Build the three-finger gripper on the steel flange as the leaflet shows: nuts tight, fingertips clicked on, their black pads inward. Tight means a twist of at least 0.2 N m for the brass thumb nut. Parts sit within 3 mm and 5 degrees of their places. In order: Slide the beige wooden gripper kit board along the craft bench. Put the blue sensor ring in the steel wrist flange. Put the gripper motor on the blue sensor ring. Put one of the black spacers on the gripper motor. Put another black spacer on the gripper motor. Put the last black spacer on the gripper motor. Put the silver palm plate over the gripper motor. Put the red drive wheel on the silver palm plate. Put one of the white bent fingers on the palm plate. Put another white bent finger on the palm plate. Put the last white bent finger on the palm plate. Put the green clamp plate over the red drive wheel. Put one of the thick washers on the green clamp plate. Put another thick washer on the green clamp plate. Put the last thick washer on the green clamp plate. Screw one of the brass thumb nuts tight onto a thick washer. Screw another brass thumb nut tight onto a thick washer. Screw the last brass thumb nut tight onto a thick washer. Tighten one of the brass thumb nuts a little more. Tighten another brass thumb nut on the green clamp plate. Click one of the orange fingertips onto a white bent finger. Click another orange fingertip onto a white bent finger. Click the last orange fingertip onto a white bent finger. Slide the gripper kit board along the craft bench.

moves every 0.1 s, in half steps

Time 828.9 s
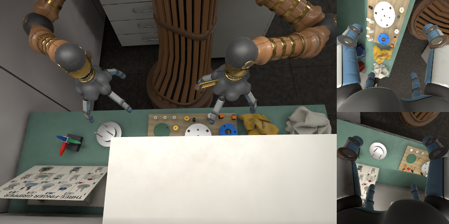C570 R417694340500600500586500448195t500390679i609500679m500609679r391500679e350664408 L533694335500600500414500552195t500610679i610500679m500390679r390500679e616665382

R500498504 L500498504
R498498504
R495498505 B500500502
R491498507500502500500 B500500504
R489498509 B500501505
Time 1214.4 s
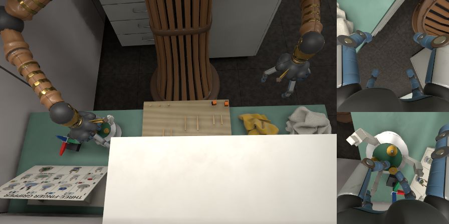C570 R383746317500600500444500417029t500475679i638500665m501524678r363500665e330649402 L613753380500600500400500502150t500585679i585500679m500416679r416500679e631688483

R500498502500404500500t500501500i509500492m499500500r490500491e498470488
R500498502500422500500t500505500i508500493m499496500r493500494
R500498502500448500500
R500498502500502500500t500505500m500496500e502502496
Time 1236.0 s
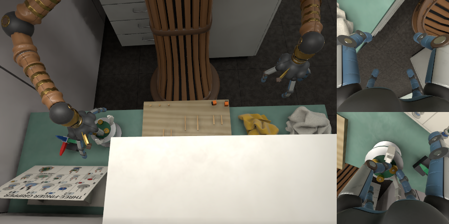C570 R384746317501600500407501536018t500481678i621500675m508519677r382500676e332659406 L613753380500600500400500502150t500585679i585500679m500416679r416500679e631688483

R498498500498534502500t500499500i503500498m498500500r498500499
R498498504500480500500t500499500m497502500e499488494
R500498504500432500500t500498500m497502500
R500498504500414502500t500498499m498503500e494466483
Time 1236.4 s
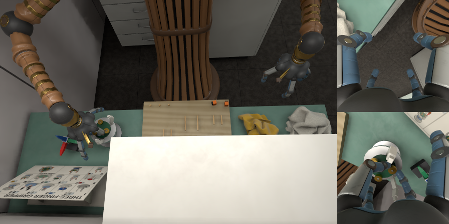C570 R383746317500600500401500513023t500478679i624500673m505521677r380500675e331658406 L613753380500600500400500502150t500585679i585500679m500416679r416500679e631688483

R500498504500410500500
R500498502500412500500t500499499m500501500e494464485
R500500502500412500500t500498500i509500495m498501500r491500495
R500498502500412500500i509500494r490500494e498468484
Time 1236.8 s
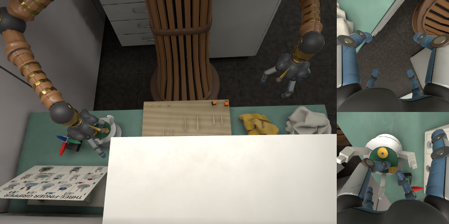C570 R383746317500600500415500447026t500476678i629500671m504522677r375500673e330651403 L613753380500600500400500502150t500585679i585500679m500416679r416500679e631688483

R500498502500418500500t500502501i520500485m496499501r477500483
R500496502500438500500t500508501m497493502r481500486
R502498502500462500500t500502499i510500492m498497499r488500491
R500498502500488500500t500509494i498500502m499486492r501500501
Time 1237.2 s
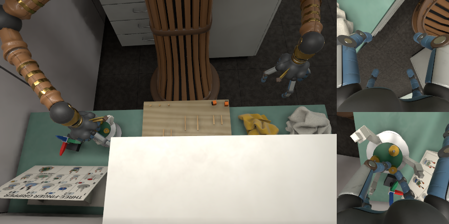C570 R383746317500600500444499417021t500479679i645500658m500520679r355500658e329646402 L613753380500600500400500502150t500585679i585500679m500416679r416500679e631688483

R500500502500516500500t500517489i492500506m500475483r508500506e502502496
R500498502500546500500t500521488i492500506m501470480r508500506
R500496502500568500500t500519488i492500506m500471481r508500506e503520504
R500498502500578500500t500519488i492500505m497472481r508500505
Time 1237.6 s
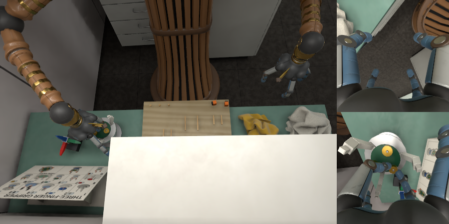C570 R383746317500600500417500445017t500481677i635500666m506518677r365500666e330649403 L613752380500600500400500502150t500585679i585500679m500416679r416500679e631688483

R502496500498580500500i492500505m493472481r508500505e505528507
R502496498498580500500i492500505m489472482r508500505
R500496496498572500500i492500505m486472482r508500505e505524505
R500496496498544500500i492500505m484472482r508500505
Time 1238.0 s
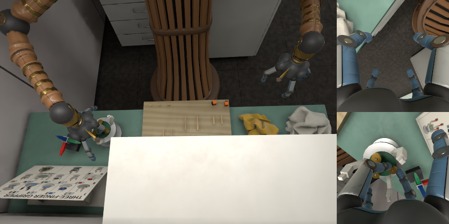C570 R384746317500600500400500492016t500482677i626500672m508517677r374500672e331655405 L613752380500600500400500502150t500585679i585500679m500416679r416500679e631688483

R500498504500516500500t501519488i491500504r509500504
Rt501518489i493500504r508500504
R499496508
Rt501513493i498500501m493480488r501500501
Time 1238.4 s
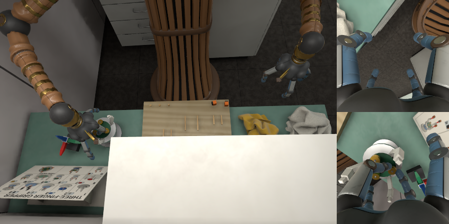C570 R384746316500600500400500498015t500482677i617500677m507517677r384500677e331656405 L613752380500600500400500502150t500585679i585500679m500416679r416500679e631688483

Rt500504498i501500499m497494497r498500499
Rt500499500m500501500
Rm499501500
Rt500499499m498501499r499500499
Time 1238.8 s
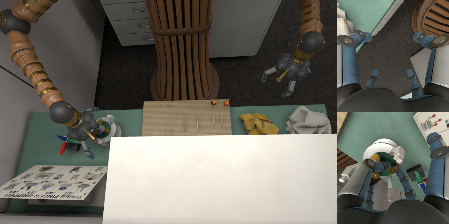C570 R383746317500600500400500499020t500479678i618500676m509519677r382500676e331655405 L613752380500600500400500502150t500585679i585500679m500416679r416500679e631688483

Rt500499499m498501499
hold
Rm498500500
R500498502500490500500
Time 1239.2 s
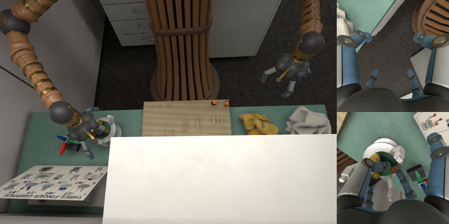C570 R383746317500600500400500498023t500478677i618500676m507520677r381500675e330655405 L613753380500600500400500502150t500585679i585500679m500416679r416500679e631688483

R500498502500456500500m499500500
R500498502500422500500e498470484
R502500502500408500500
R500498502500406500500t500501499e498466484
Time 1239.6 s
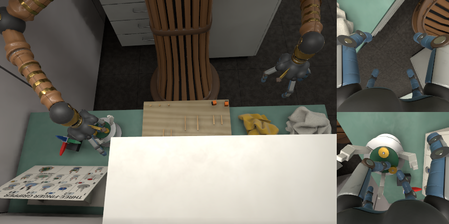C570 R384746317500600500418500443023t500478677i619500676m506521677r381500675e330650403 L613753380500600500400500502150t500585679i585500679m500416679r416500679e631688483

R500498502500418500500t500496502i527500482m494499502r473500482
R500496502500442500500t500500501i527500483m494497499r474500483
R500498502500472500500t500509496i514500491m496485492r486500491
R500498502500500500500t500519489i494500504m499474482r504500503
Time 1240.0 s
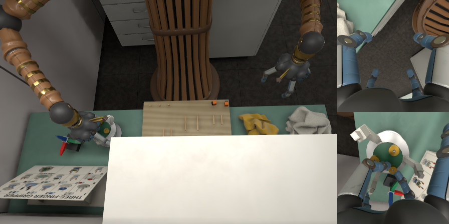C570 R383746317500600500443500418020t500479677i641500662m500519677r359500661e329646401 L613753380500600500400500502150t500585679i585500679m500416679r416500679e631688483

R502498502500530500500t500518489i492500506m500473482r508500506e502506498
R500498502500558500500t500518489i492500506m500473482r508500506
R502496502500574500500t500517490i492500505r508500505e503522506
R502496502498578500500i492500505m496474483r508500505
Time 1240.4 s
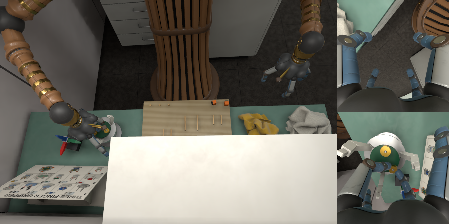C570 R383746317500600501413500450017t500481676i630500670m507518676r369500669e330649403 L613752380500600500400500502150t500585679i585500679m500416679r416500679e631688483

R502496500498578500500i492500505m492474483r508500505e505526507
R502496500500580500500i492500505m489474483r508500504
R500496498500562500500i491500505m486474484r508500504
R500496502500530500500t501514492i494500503m486478486r507500504
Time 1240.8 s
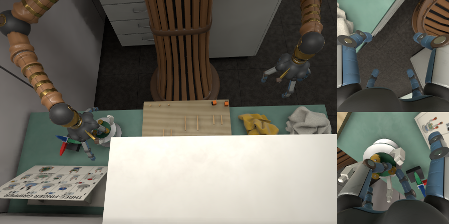C570 R384746316501600500400501497014t500482676i620500676m508516675r379500674e331656404 L613753380500600500400500502150t500585679i585500679m500416679r416500679e631688483

R499496508t501516491m487476484r505500503
Rt501516491i497500501m486476484r505500502
Rt501516490
R499496508500496502500t501508495i499500500m496487493r500500501
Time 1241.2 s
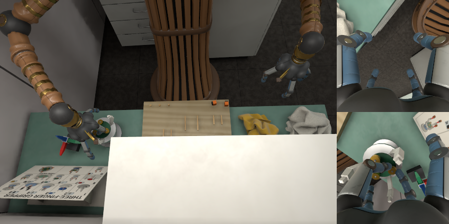C570 R384746316501600500400501498014t500482676i616500677m508516675r385500677e331656405 L613753380500600500400500502150t500585679i585500679m500416679r416500679e631688483

R499496508500488502500t500500499i502500499m500499500r497500499e499488492
R499498508500488500500t500499500m500501500
R499498506t500499500
R499488506500494500500m498500499
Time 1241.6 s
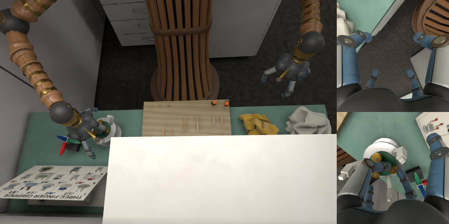C570 R383746317500600500400500491020t500479677i618500676m510519676r382500676e330655405 L613752380500600500400500502150t500585679i585500679m500416679r416500679e631688483

R501472508500490500500
R503468510502474500500t500500499m498500499
R503478510502450500500t500499500i508500496m497503500r492500496e493470495
R504490513500436500500t500497502i518500490m495506502r482500490e495472493
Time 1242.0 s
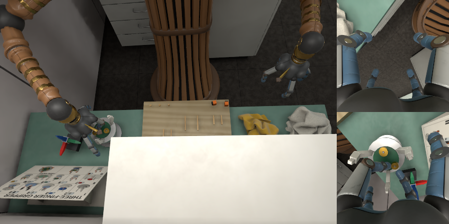C570 R384740319500600500407500464021t500479676i623500674m506520676r377500674e329650405 L613753380500600500400500502150t500585679i585500679m500416679r416500679e631688483

R506494517500432500500t500496502i519500488m495506503r480500488e494474497
R506494517500432500500t500496502i515500489m496505503r484500489e494474497
R506494519500432500500i511500491r490500492e494472497
R506496519500430500500i508500494m498502501r494500494
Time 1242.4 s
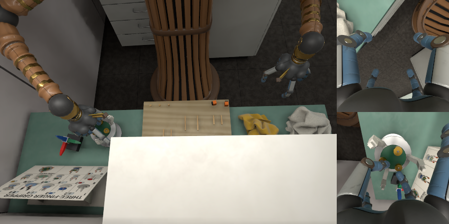C570 R385740322500600500438500422031t500475679i642500660m501525679r358500661e327644405 L613753380500600500400500502150t500585679i585500679m500416679r416500679e631688483

R508496517500430500500i505500496r496500496
R506496517502432500500t500499500
R506498517502432500500e497474496
R506498517500432498500e499474494
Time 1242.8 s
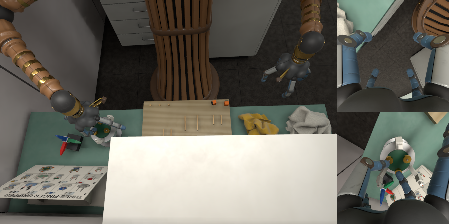C570 R387739326500600500487500401032t500474679i646500658m500526679r355500658e326639405 L613752380500600500400500502150t500585679i585500679m500416679r416500679e631688483

R506498519500432500500e499478496
R506500519500432500500e498482498
R506500517500432500500e498482498
R504506513500436500500e501486494
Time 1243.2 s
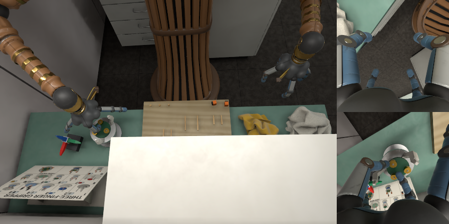C570 R388740329500600500539500408033t500474679i646500658m500526679r355500658e326634405 L613752380500600500400500502150t500585679i585500679m500416679r416500679e631688483

R505512511500444500500e503490490
R503520508500462500500
R501528506500484500500
R500526504t500505500m500494500
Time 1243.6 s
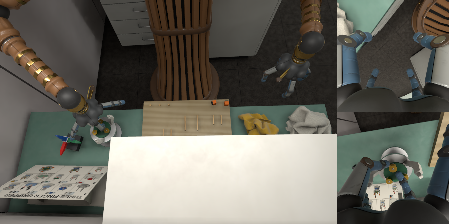C570 R389744330500600500560500420033t500474679i646500658m500526679r355500658e326634404 L613753380500600500400500502150t500585679i585500679m500416679r416500679e631688483

Rt500511500m500489500
Rt500503499m500495498
Rt500508495i495500504m500485491r504500503
Rt500515490i492500506m500475483r506500505
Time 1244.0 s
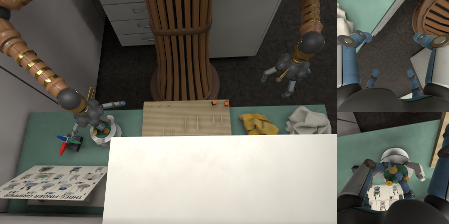C570 R389746330500600500559500420019t500481677i643500660m500520678r357500659e326635404 L613753380500600500400500502150t500585679i585500679m500416679r416500679e631688483

Rt500519488i492500506m500469479r508500506
R500498502500504500500i492500506r508500506
R500496502500512500500i492500506r508500506
R500496502500530500500i492500505r508500505
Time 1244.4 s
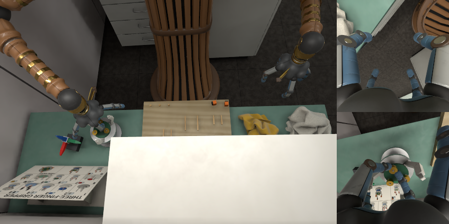C570 R389746330500600500553500415018t500482677i633500668m502519678r366500667e326636404 L613752380500600500400500502150t500585679i585500679m500416679r416500679e631688483

R501496504500556500500i492500505r508500505e499518508
R501496504500574500500i492500505m496470480r508500505
R503496504500578500500i492500505r507500504e501528510
R505496505500580500500i491500504m489470480r507500504
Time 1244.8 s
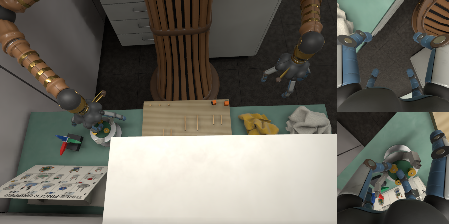C570 R388746330499600500502500400017t500482677i623500674m508519677r376500672e326641406 L613752380500600500400500502150t500585679i585500679m500416679r416500679e631688483

R506496503500580500500i492500504r507500504e503532510
R506496503498562500500
R506496501498530500500t501518489m486470480r505500503
R506496501
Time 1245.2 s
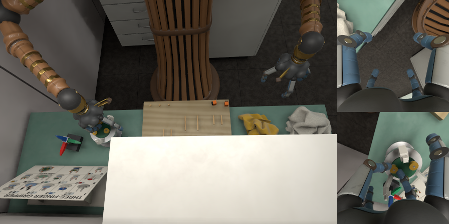C570 R388746331499600500467500406017t500482677i616500677m509519677r383500676e326646409 L613752380500600500400500502150t500585679i585500679m500416679r416500679e631688483

Rt501518489i499500500m484470480r503500501
Rt501518489m483470480
R504496500500496498500t501509495m494483491r499500500
R504496500500490498500t500501500i501500500m501500500
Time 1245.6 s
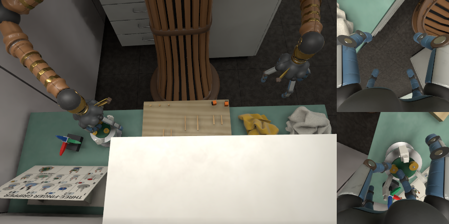C570 R388746331500600501469501405018t500481677i615500677m508519678r383500677e326646409 L613752380500600500400500502150t500585679i585500679m500416679r416500679e631688483

R506496501498490500500t500499500m501501500
Rt500499500m500501500
R504490500500492500500t500499499m500501499
R504474499500484500500e500476488
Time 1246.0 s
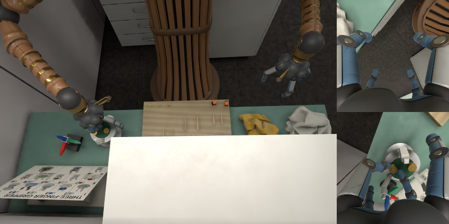C570 R389745330500600500477500403022t500479677i616500677m509521677r383500677e326645408 L613753380500600500400500502150t500585679i585500679m500416679r416500679e631688483

R505468495500468500500t500499499m500502500e498466486
R505476495500446500500t500498500i508500496m497503500r492500496e500466482
R507486493500432500500t500497501i517500491m495504501r484500491e503468478
R507490491500428500500t500497502i517500490m494503502r483500490
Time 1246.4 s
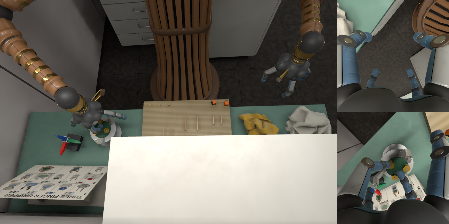C570 R390740328500600500519500402028t500476677i628500671m505524678r372500671e326638405 L613753380500600500400500502150t500585679i585500679m500416679r416500679e631688483

R511494489502428500500i516500489m495502501r485500490
R512496487500430500500t500498501i513500490m497501501r488500491
R514496486500430500500i510500492m498501500r491500492e512480469
R514496484500430500500i506500495r494500494e514478466
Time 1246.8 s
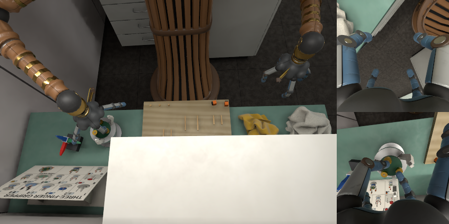C570 R393739325500600500568500427032t500474679i644500660m501526679r358500661e328633399 L613752380500600500400500502150t500585679i585500679m500416679r416500679e631688483

R514498482500430500500r496500496e514482468
R514500484500430500500e514488471
R514500488500428500500i501500499e513488473
R509500489500428500500e511484477
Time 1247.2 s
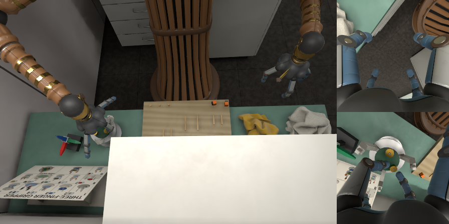C570 R396740321500600501596500473032t500474679i645500658m500526679r355500658e331629393 L613753380500600500400500502150t500585679i585500679m500416679r416500679e631688483

R509504491498434500500e513490477
R509510493498442500500
R505520495500458500500
R502530498500482500500
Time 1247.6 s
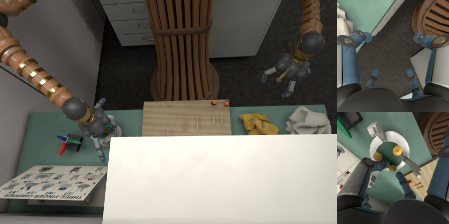C570 R398743319500600500599500512032t500474679i646500658m500526679r355500658e333629389 L613753380500600500400500502150t500585679i585500679m500416679r416500679e631688483

R500526502t500505500m500495500
R500512502t500511500m500489500
Rt500503499i499500501m500495498r500500501
Rt500509495i495500505m500485492r504500504
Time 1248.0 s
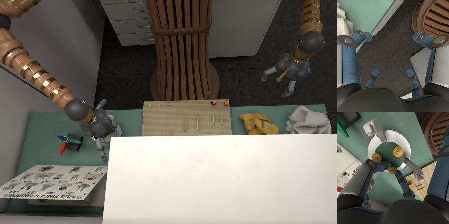C570 R398746319500600500599500511023t500479679i645500658m500521679r354500658e334631389 L613752380500600500400500502150t500585679i585500679m500416679r416500679e631688483

Rt500517488i492500506m500475483r508500506
Rt500522487i492500506m500470480r508500506
R498496502500504500500i492500506r508500506
R498496502500512500500i492500505r508500506
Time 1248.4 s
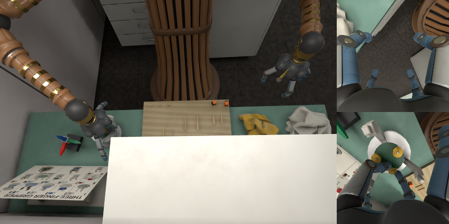C570 R398746319500600500600500509019t500481677i635500666m501520678r364500666e334631389 L613752380500600500400500502150t500585679i585500679m500416679r416500679e631688483

R500496500500530500500i492500505r508500505
R500496502500556500500t500517489i492500505m498473483r508500505e500510502
R500496502498572500500t500519488i492500505m497470481r508500505
R500496502498578500500i492500505m495471481r508500505
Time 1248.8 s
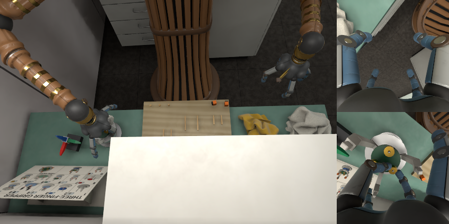C570 R397746319500600500594500465017t500482677i625500672m506519677r375500672e333634390 L613753380500600500400500502150t500585679i585500679m500416679r416500679e631688483

R500496502500578500500i491500504m493471481r509500505e499520506
R502496502500578500500i492500504m490471481r507500503
R501496504500560500500t501516490i494500503m487475484r505500502
R501496504500528498500t501514492m485479488r504500502
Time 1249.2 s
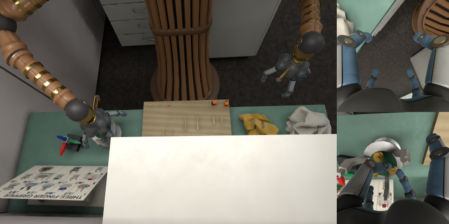C570 R398746320500600500566500425015t500483677i616500677m507518677r383500676e333639392 L613752380500600500400500502150t500585679i585500679m500416679r416500679e631688483

Rt501515491m486477485
Rt501517490m488474483
Rt501518489m489473481
R495496495498496502500t501509495m496486492
R495496495498488502500t500499500m500501500r499500500
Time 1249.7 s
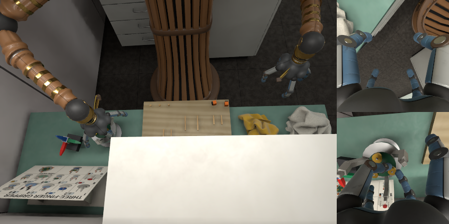C570 R398746320500600500566500425015t500483677i615500677m505517677r385500678e333639392 L613753380500600500400500502150t500585679i585500679m500416679r416500679e631688483

R494496497500488500500t500499500
R494498497500494500500t500499500m499502500
R498486498498496500500t500499499m499501499e500488496
R502464500t500499499m499501499e499474496
